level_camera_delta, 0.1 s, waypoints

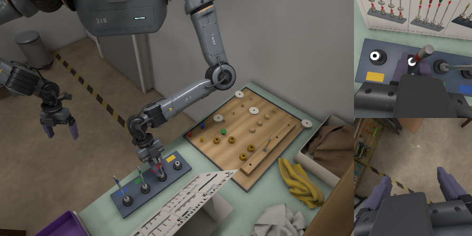R -481 739 528, -2 97 -25, -100 0 8, 94. L -82 811 401, 38 78 -50, -79 0 -61, 22. Base. Camera 1632, -2 77 64, 100 2 0

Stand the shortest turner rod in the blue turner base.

R500500500501499500500 L487481518500500500500 B500500500
